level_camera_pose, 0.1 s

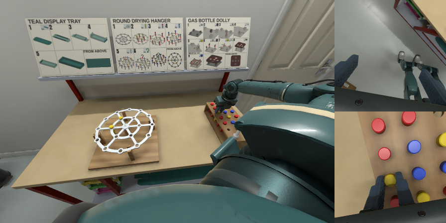R 333 478 542, -2 98 21, 99 0 12, 20. L -545 248 -27, 0 100 0, 79 0 61, 110. Base. Head -37 42. Camera 1410, 0 67 75, 100 0 0
R583620385498598521599500512020 L364562243500600500579500561110 B500500500 E500500

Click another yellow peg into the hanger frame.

R583612386497598521599500512000
